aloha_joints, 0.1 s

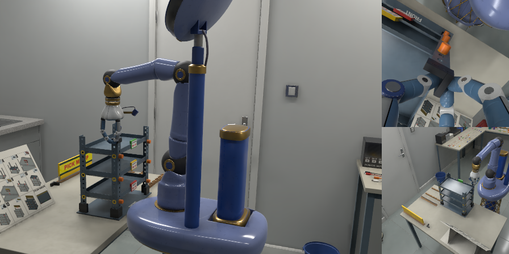R joints 9 -11 2 115 -1 76 -97, 354 -37 346, 1 -3 -100, -1 100 -3, 8, tips 0 -17 146, 7 6 145, -7 7 146. Torso joints 588. Base. Camera -463 1384 738, 31 -93 -20, -94 -33 3
[0.155, -0.199, 0.042, 2.000, -0.017, 1.326, -1.695, 0.06, 0.000, -0.017, 0.146, 0.007, 0.006, 0.145, -0.007, 0.007, 0.146, 0.588, 0.000, 0.000, 0.000]

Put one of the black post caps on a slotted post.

[0.155, -0.194, 0.041, 1.988, -0.017, 1.334, -1.696, 0.20, 0.000, -0.029, 0.146, 0.021, 0.012, 0.146, -0.020, 0.013, 0.146, 0.588, 0.000, 0.000, 0.000]
